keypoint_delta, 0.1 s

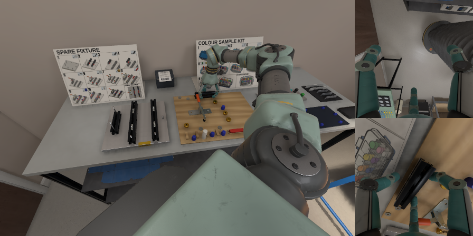R 180 521 649, 0 100 0, 12 0 -99, 70, tips 0 -42 147, 37 22 146, -37 22 146. L -436 228 -95, 0 100 0, 73 0 68, 142, tips 0 82 147, 71 -41 147, -71 -41 147. Base. Head -43 49. Camera 552, 0 75 66, 100 0 0

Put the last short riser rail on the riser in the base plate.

R500500500502500491499500509t500505500i496498500m504498500 L500500500500500500500500500 B500500500
